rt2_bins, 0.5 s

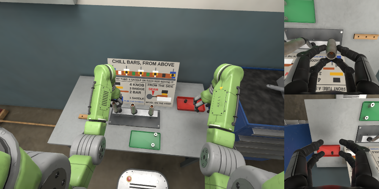R 473 -287 1024, 0 0 -100, -1 100 0, 40, tips 18 -28 147, 18 28 147, -18 28 146, -18 -28 146. L 494 203 968, 0 0 -100, 0 100 0, 22, tips 19 18 145, 18 -20 145, -18 -5 146, -18 5 146. Base. Head 5 55. Camera 105 6 1638, 57 5 -82, 9 -100 0

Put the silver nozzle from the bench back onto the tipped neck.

0 128 128 128 128 128 128 174 128 128 128 128 128 128 128 128 128 128 128 128 128 128 128 128 128 128 145 128 142 129 128 111 129 128 106 128 128 150 128 128 128 128 128 128
